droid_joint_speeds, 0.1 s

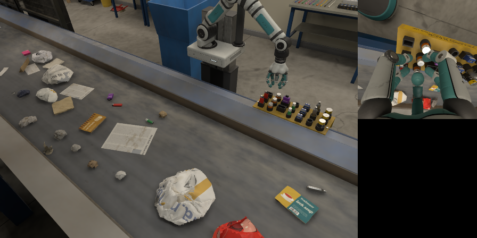R joints -84 32 95 -10 49 38, 156 583 252, 14 6 -99, 60 79 13, 36, tips 0 -30 147, 30 -10 146, 16 22 147, 13 -17 93, -25 -8 147. Torso joints 796. Base. Camera 1474 1055 1189, -53 -53 -66, -65 75 -8

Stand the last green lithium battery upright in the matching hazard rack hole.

[0.57, -0.27, 0.41, 0.38, -0.04, -0.16, 0.77, 0.000, 0.000, 0.000, 0.000, 0.000, 0.000, 0.000, 0.000, 0.000, 0.000, 0.000, 0.000, 0.000, 0.000, 0.000, 0.000, 0.000, 0.000, 0.00]
